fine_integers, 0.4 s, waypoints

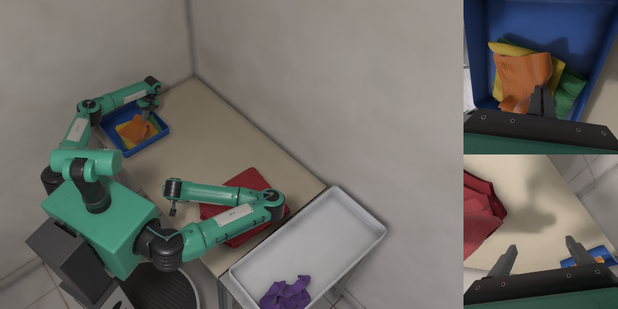R 384 -28 134, 40 30 -86, -60 80 0, 90. L 689 442 53, -40 13 -91, 86 -28 -42, 3. Base. Camera -252 -698 1543, 52 33 -79, 53 -85 0
38374,-2850,13382,-8257,24995,2207,8994,68852,44223,5344,-22447,-16290,3589,257,0,0,0

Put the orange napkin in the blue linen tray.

38372,-2833,13381,-8253,24993,2215,9003,68938,44173,5301,-22443,-16284,3595,1757,1,0,-1
